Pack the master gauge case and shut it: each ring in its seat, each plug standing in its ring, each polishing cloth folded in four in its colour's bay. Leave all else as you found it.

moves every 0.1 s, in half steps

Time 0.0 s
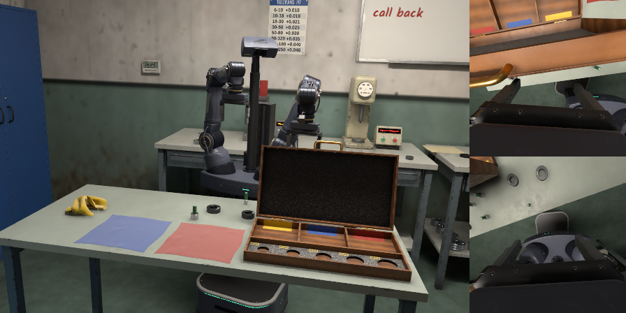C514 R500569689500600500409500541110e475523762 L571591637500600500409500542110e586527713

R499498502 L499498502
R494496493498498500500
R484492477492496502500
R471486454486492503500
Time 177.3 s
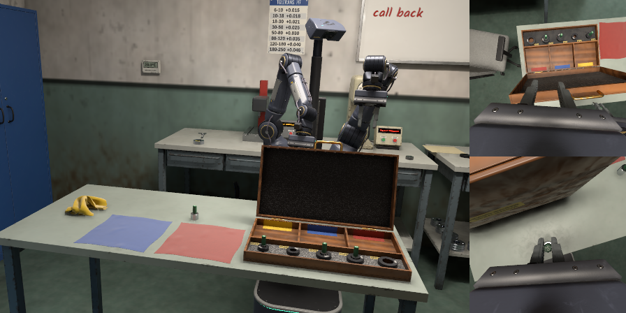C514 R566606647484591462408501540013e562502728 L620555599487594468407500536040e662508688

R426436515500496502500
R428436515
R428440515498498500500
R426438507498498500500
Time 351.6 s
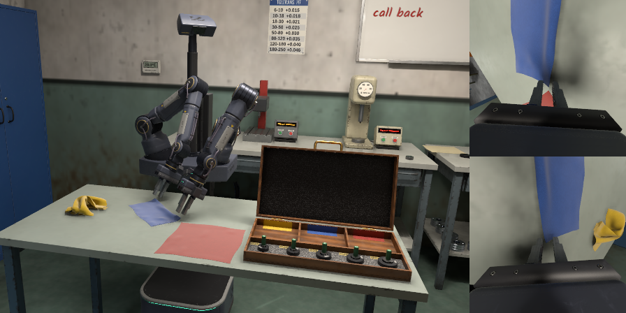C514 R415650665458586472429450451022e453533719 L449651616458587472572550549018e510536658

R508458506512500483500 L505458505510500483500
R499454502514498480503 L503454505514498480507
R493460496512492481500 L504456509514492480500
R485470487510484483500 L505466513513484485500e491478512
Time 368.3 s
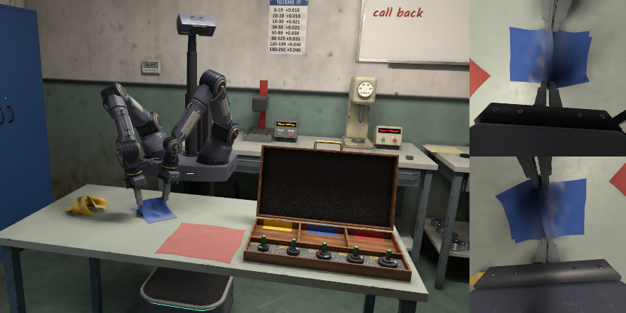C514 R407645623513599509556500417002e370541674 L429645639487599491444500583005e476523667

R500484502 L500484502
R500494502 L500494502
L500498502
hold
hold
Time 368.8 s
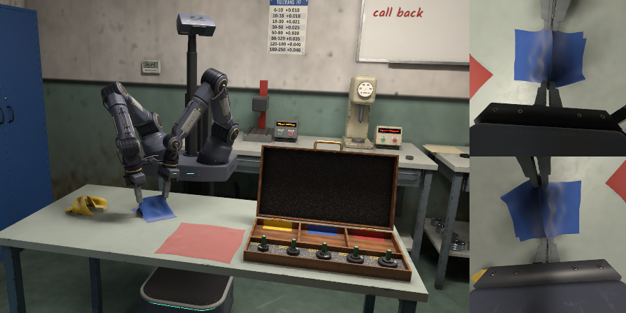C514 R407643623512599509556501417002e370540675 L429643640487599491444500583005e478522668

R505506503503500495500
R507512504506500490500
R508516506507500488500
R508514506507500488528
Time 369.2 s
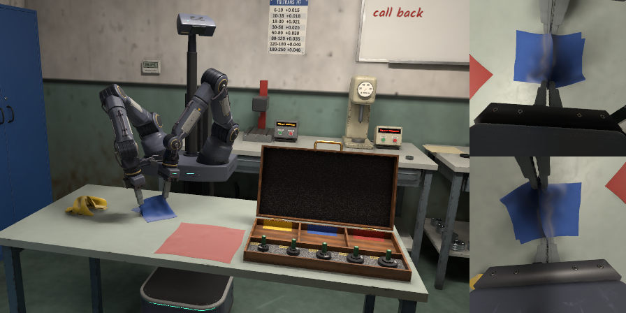C514 R408646623518598513556500417002e368544674 L429643640487599491444500583005e478522668

R507508504
R505502503501500496500
hold
R499498502500500500500
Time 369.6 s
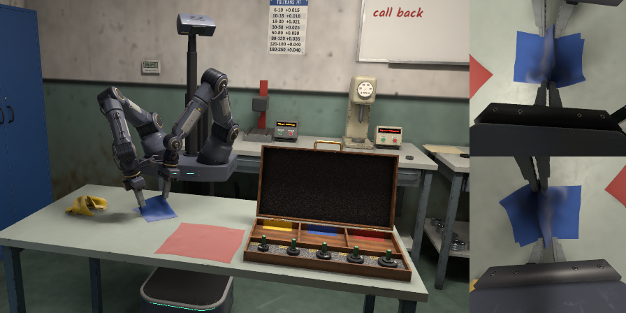C514 R409647623522597515556500417024e366546673 L429643640487599491444500583005e478522668

hold
hold
R493498497
R486498493500500500503
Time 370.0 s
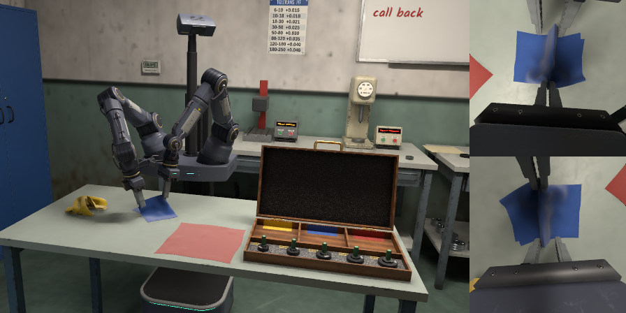C514 R408647623521597515556500417030e366546673 L429643640487599491444500583005e478522668

R481496490
R481496490500500500504
R481496490
R483496490
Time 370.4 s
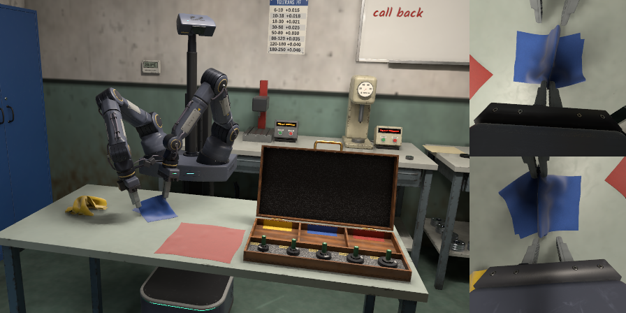C514 R404646620521597515556500417034e365547673 L429643640487599491444500583005e478522668

R491496496
R496498499
hold
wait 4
R495502505501500498507
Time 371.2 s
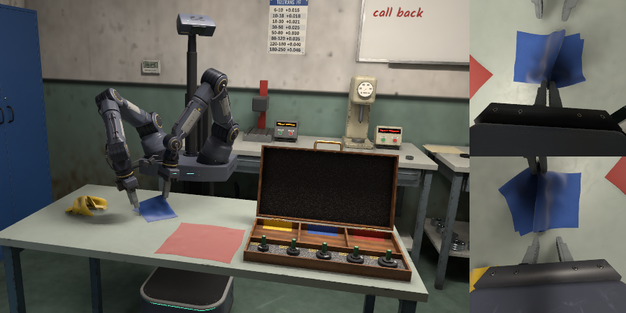C514 R403646620521597515556500417034e364547673 L429643640487599491444500583005e478522668

R490508511501500498515
R487512513503500497500
R487510513503500495517
R488510511
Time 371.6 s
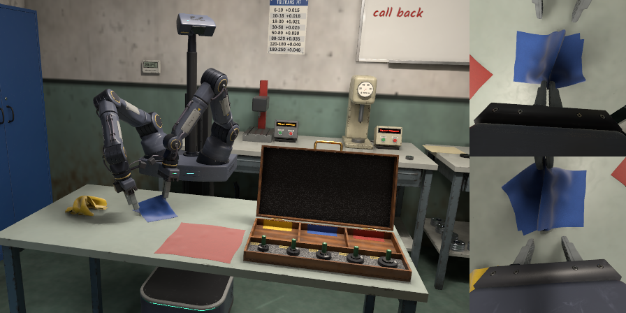C514 R400648622524596517556501417056e361549673 L429643640487599491444500583005e478522668

R490510511501500496500
R496506507501500498500
R497502505
hold
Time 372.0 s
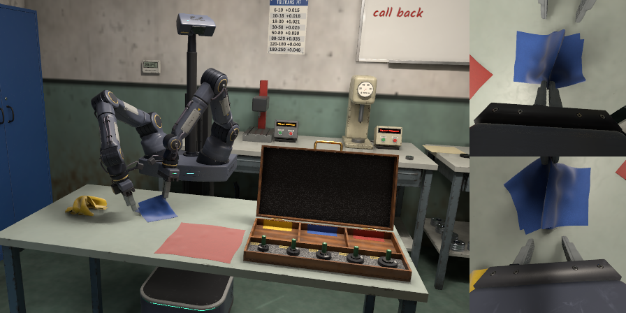C514 R399650623525595517556500417056e360550674 L429643640487599491444500583005e478522668

hold
R503506503489500498491
R507512504478502495483
R507512504472502494500
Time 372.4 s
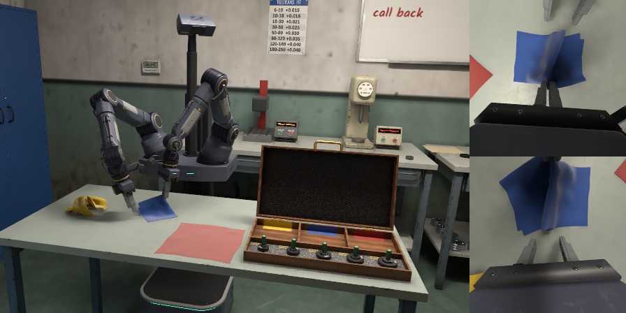C514 R399652623528596508555491417040e358548675 L429643640487599491444500583005e478522668

R507510503470502495484
R507510503470502495500
R507512503472502494491
R507510503472502494500
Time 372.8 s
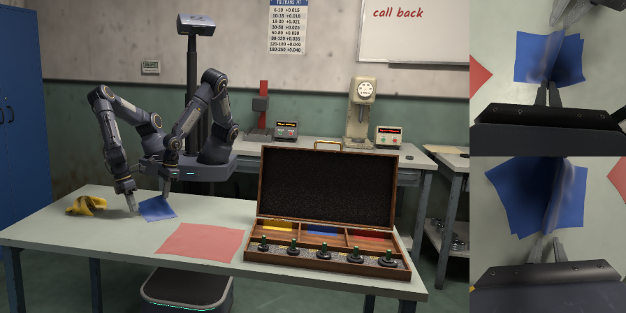C514 R401654623531594488554472420021e354545679 L429643640487599491444500583005e478522668

R507510504474502494500
R505504503483502496500
hold
hold
hold
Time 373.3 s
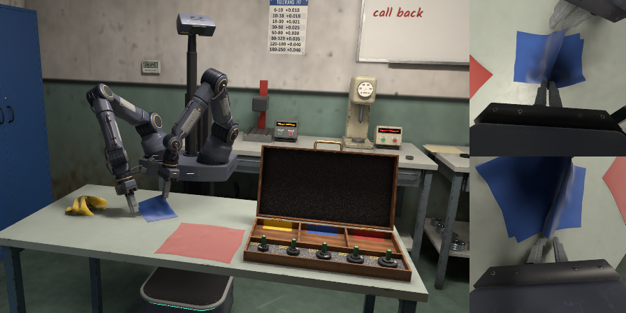C514 R401655623533592478552463423021e352543681 L429643640487599491444500583005e478522668

R501496504
R499494504
R503494505
R510498508
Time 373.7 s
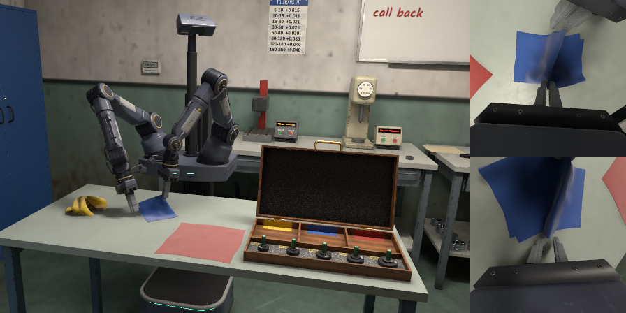C514 R402654624533592479552463423021e352543681 L429643640487599491444500583005e478522668

R514500509
R514498509
R514498509
R512498509
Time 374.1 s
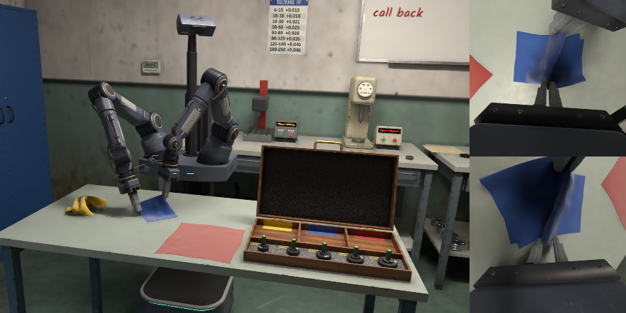C514 R404654625533592479552463423021e354542681 L429643640487599491444500583005e478522668

hold
R503498503
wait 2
R502498500500500500495
R502496500500500500490
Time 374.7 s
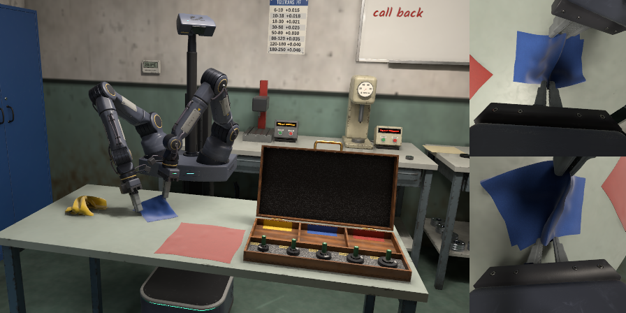C514 R405654626533592479552463423021e355541681 L429643640487599491444500583005e478522668

R502496500
R503496497498500500490
R503498497498500500490
R504498499500500500494
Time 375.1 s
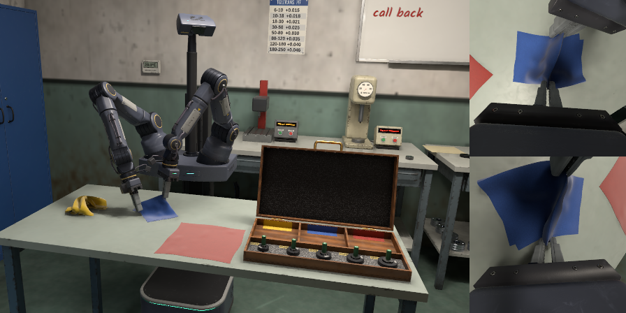C514 R405654625533592478552463423011e355541680 L429643640487599491444500583005e478522668

R502498500500500500494
R501496498500500500494
R502498500
R502498501
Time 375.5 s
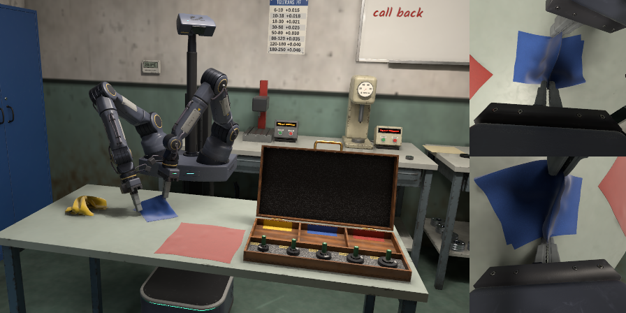C514 R406654625533592478552463423002e355541680 L429643640487599491444500583005e478522668

hold
hold
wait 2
R500494502502500501500
R502490500507500504500
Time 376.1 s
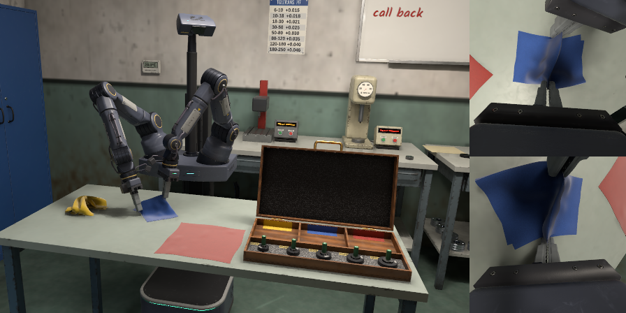C514 R406653625533592480553464423002e355541680 L429643640487599491444500583005e478522668

R502484500512500507500
R504480499515500511500
R504476499517500512500
R504478499517500512500
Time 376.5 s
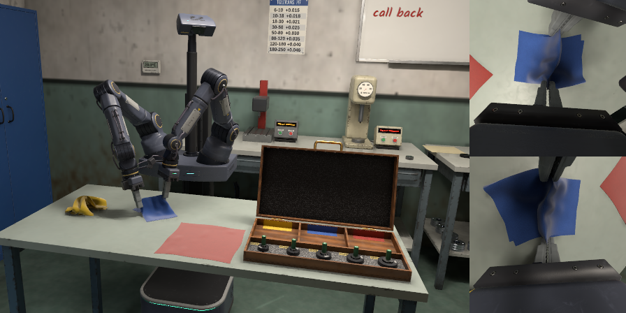C514 R406649624525596490555477419002e360539679 L429643640487599491444500583005e478522668

R503478497517500512500
R504478499517500512500
R504478499517500512500
R502478501517500510500
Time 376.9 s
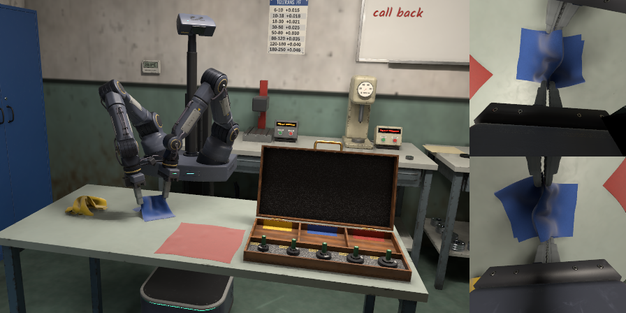C514 R407645624517599502556492418002e366538677 L429643640487599491444500583005e478522668

R500482502514500509500
R500488502510500508500
R500494502
R502496501502500501500
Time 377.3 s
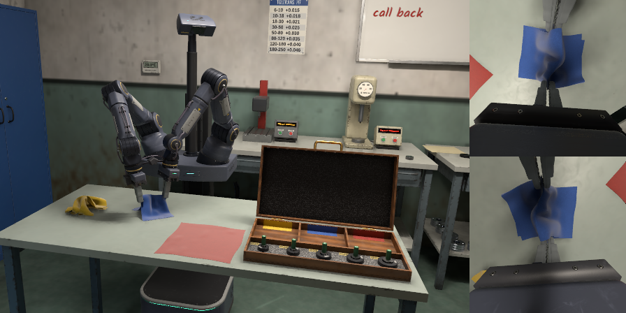C514 R407643624513599508556500417002e370539676 L429643640487599491444500583005e478522668

R500498502
hold
hold
hold
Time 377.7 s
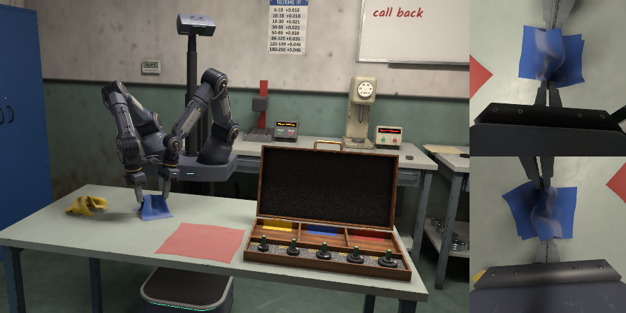C514 R407643624513599509556500417002e370539676 L429643640487599491444500583005e478522668

hold
R500498502 L500498502
R502490501 L500488502
R502482501 L499476502
R502470501 L499466502
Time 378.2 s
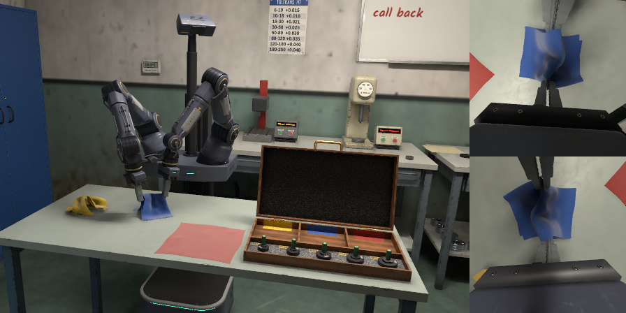C514 R407642623513599509556500417002e370538676 L429641639487599491444500583005e479521669

R500462500 L501460504
R500456500 L503458503
R498458500 L503458503
R498456500 L502458501
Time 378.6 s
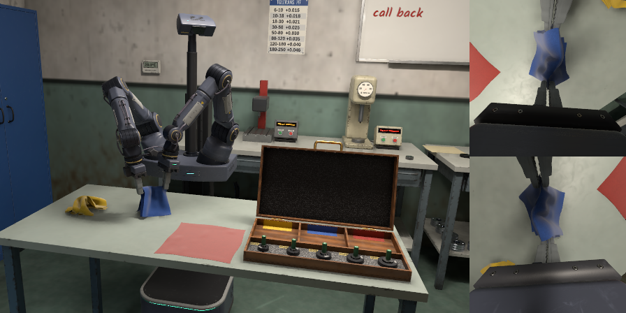C514 R407633623513599509556500417002e370535679 L429633640487599491444500583005e483517673

R499456502 L501458498
R503454503500504500500 L503458495500504500500
R505454503500508500500 L506454492500510500500
R506452501502516501500 L514450489502516500500
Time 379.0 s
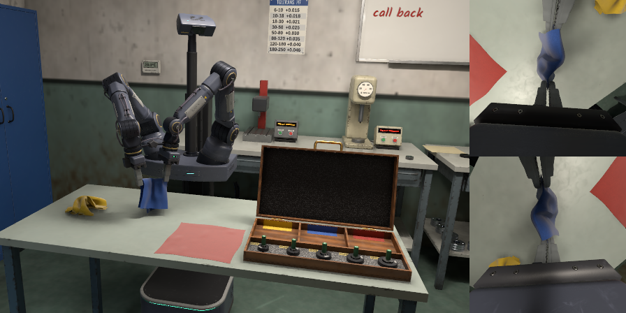C514 R407624623513599508554500416002e369530682 L430624639486599491446500584005e488515676

R510450500502522501500 L519448483502522501500
R512448499502526501500 L522448478502526501500
R512446499502528501500 L523450476502528501500
R512448499504528501500 L523448476504528501500
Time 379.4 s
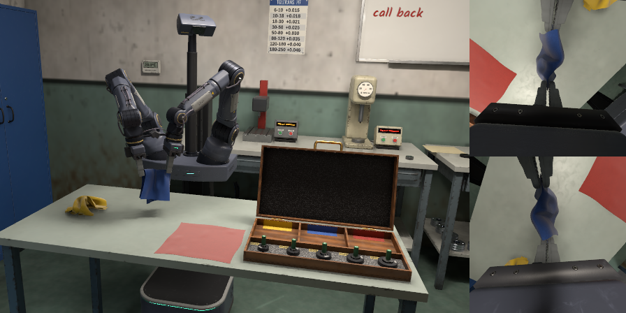C514 R409614623513599508538502408002e372526685 L434613634484599496462498593005e496514677

R512450499504528501500 L523448474504528501500
R515450501504528501500 L521446475502528500500
R515448503502528500500 L517446477502528500500
R515444505502528500500 L517446477502528501500
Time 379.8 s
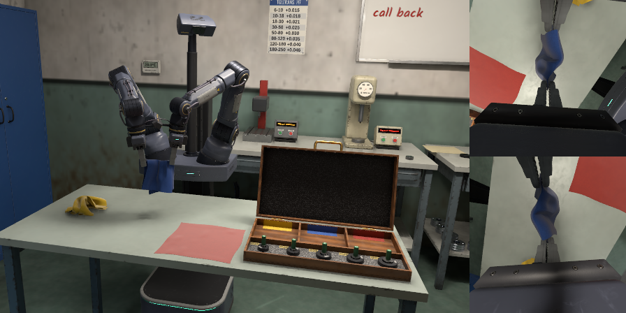C514 R412603622515599508519505402002e374523688 L439602629484599501482496598005e500514678

R515446505502528500500 L519448475504528501500
R517448502504526501500 L517450475504528499500
R516446500504528501500 L515448478502528500500
R518448500504528499500 L515448478502526500500
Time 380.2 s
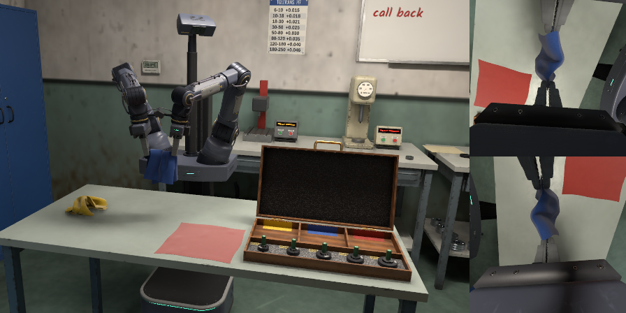C514 R415592622516599507499507400002e377520691 L442592623484598507502493600005e502516676

R518448500502526500500 L515450478502526500500
R516456500502522500500 L512458481502522500500
R511468502502516500500 L509472486502516500500
R505484503 L504484493
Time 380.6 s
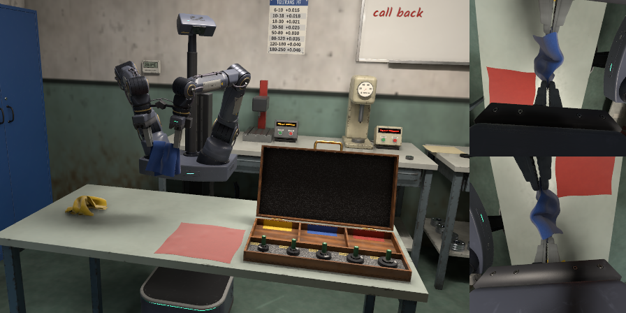C514 R419584622517598506483509402002e380518692 L445583619486598511517492598005e501518674

R500492502 L500494500500504500500
hold
hold
L500498502
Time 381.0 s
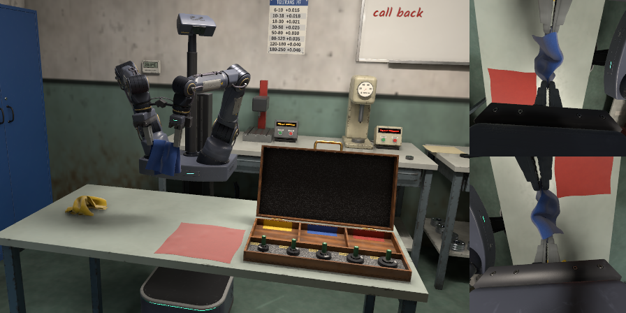C514 R419583622517598506482509402002e380518692 L445583618486598511519491598005e501518673

hold
hold
R499502504500502500500
hold
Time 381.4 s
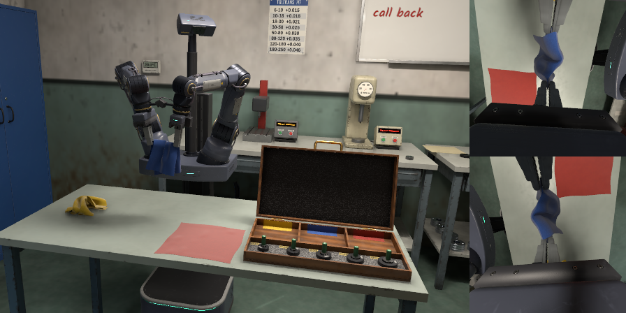C514 R419583622517598506482509402002e380518692 L445583618486598511519491598005e501518673

hold
hold
R500498502
hold
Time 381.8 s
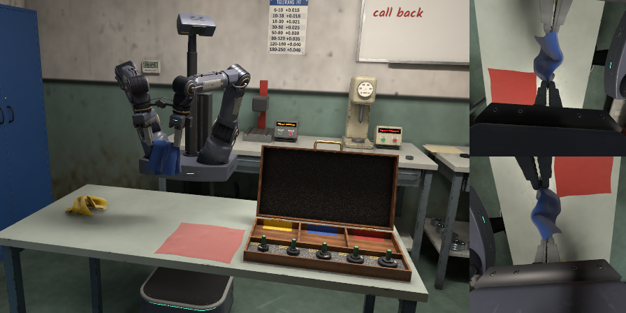C514 R419583622517598506481509402002e380518692 L445583618486598511519491598005e501518673

hold
hold
hold
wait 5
B500502500
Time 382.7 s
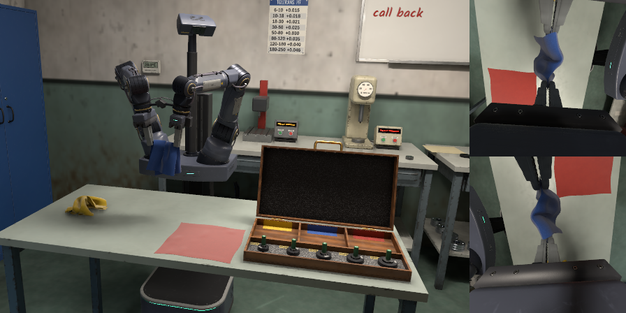C514 R419583622517598506481509402002e380518692 L445583618486598511519491598005e501518673

B501507500
R500498502 B502514500
B503522500
B503529500
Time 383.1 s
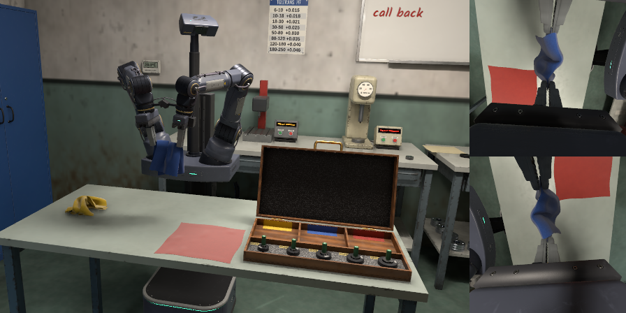C514 R423583620518598506481509402002e385518690 L450583617486598511519491598005e506518672

B504535500
B505542500
B506548500
B507554500
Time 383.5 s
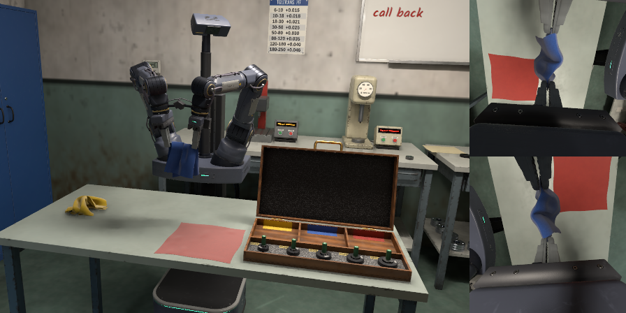C514 R439583615518598506481509402002e401518685 L466583611486598511519491598005e522518666

B507558501
B508563501
B508568500
B508569500
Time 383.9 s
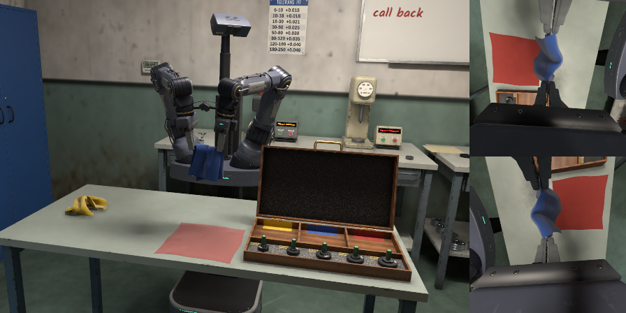C514 R464583607517598506481509402002e425518677 L491583603486598511519491598005e547518658

B509572500
B509575501
B509574501
B509577500
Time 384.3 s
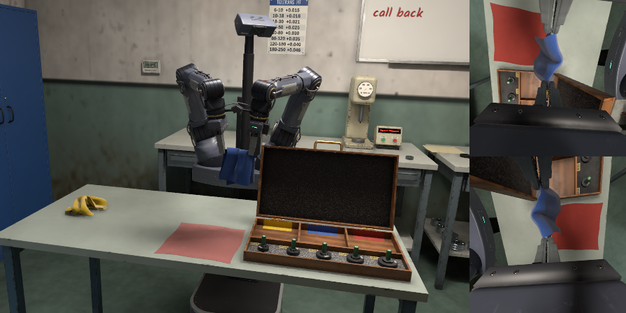C514 R494583598517598506481509402002e455518667 L520583594486598511519491598005e576518649

B509574500
B509576500
B509571501
B509571500
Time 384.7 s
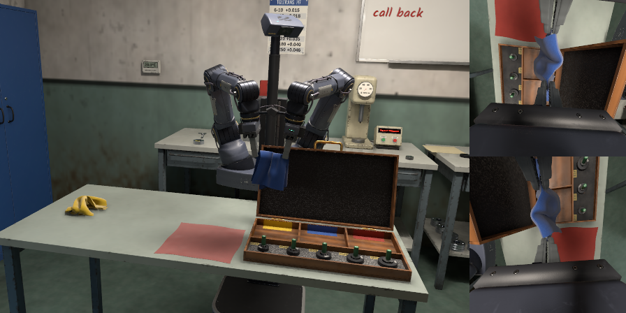C514 R523583588517598506482509402002e484518658 L550583584486598511519491598005e606518640

B508567500
B508563500
B507557501
B507552501
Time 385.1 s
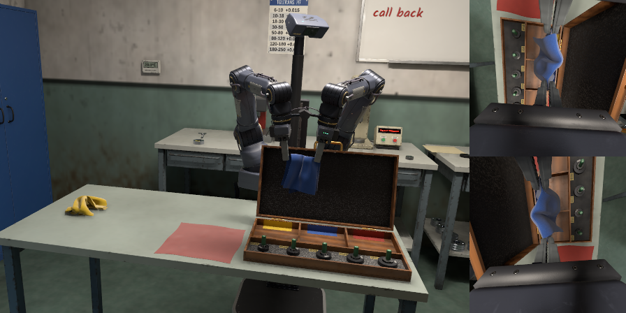C514 R549583580517598506482509402002e509518650 L576583576486598511519491598005e631518631

B506547500
B505541500
B504535500
B503528500
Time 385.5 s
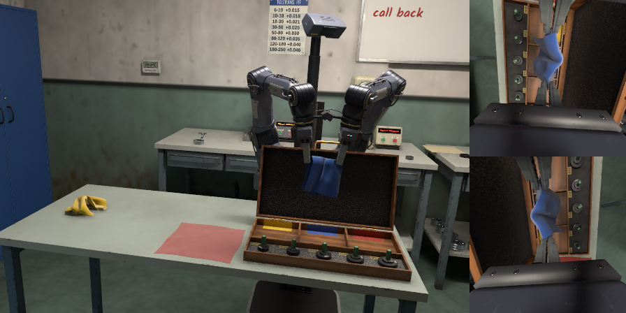C514 R566583574517598506482509402002e526518644 L592583571486598511519491598005e648518626

B502521500
B502514500
hold
hold
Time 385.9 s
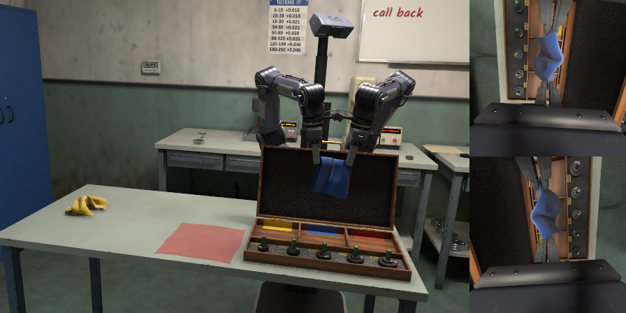C514 R572583572517598506482509402002e532518642 L599583569486598511519491598005e654518624

hold
hold
hold
hold
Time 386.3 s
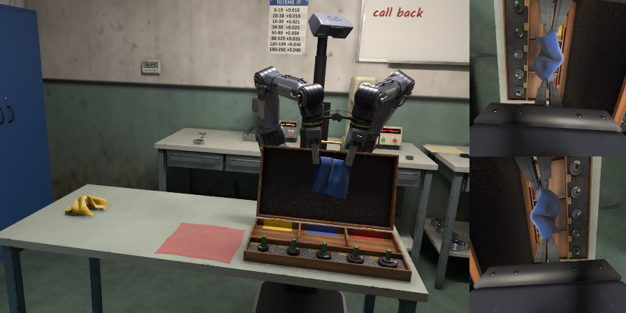C514 R571583573517598506482509402002e532518642 L598583569486598511519491598005e654518624

hold
hold
hold
hold
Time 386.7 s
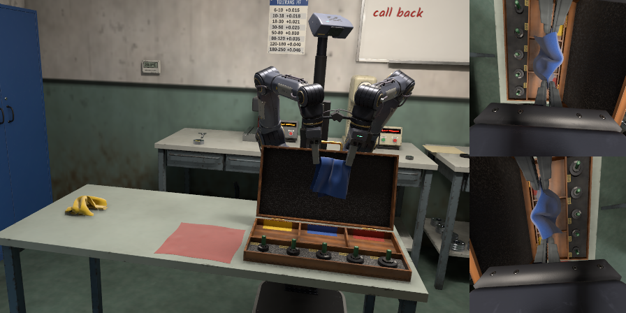C514 R571583572517598506482509402002e532518642 L598583569486598511519491598005e654518624

hold
hold
hold
hold
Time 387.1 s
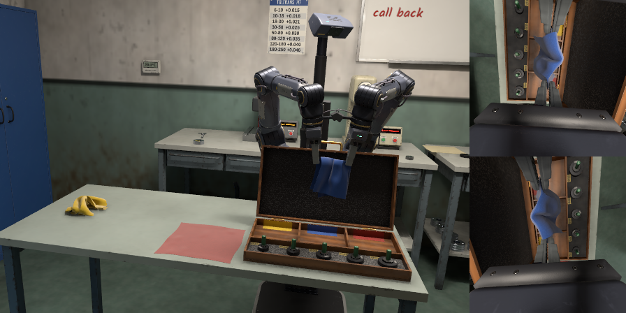C514 R571583572517598506482509402002e532518642 L598583569486598511519491598005e654518624

R499506506504500499500 L501506506504500499500
R501514512510500498500 L500516510510500498500
R500528516516500496500 L501528514516500496500
R500538518518500496500 L502538518518500496500
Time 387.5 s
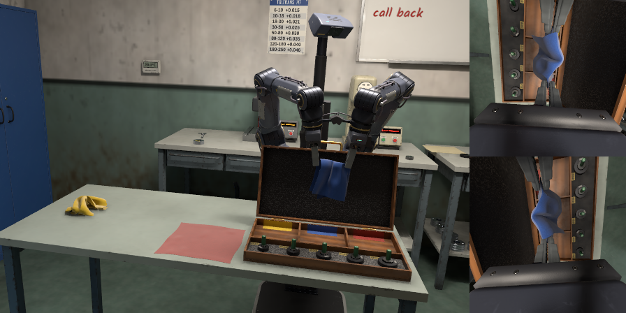C514 R571586574519598512482515403002e532520640 L598586570487598517519485597005e653520622

R501544522520500497500 L501544522520500497500
R501542522522500497500 L500544525522500497500
R502544524521500495500 L500544525521500495500
R502544524521500495500 L499542523521500495500
